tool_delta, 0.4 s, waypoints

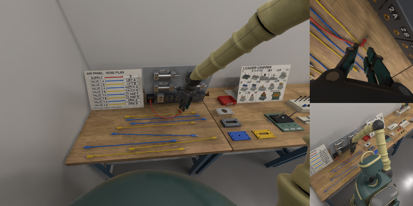R 209 528 525, -3 100 4, 82 0 57, 26. Head 6 43. Camera 610, 0 68 73, 100 0 0

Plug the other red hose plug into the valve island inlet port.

R514501513499501510500 E499500
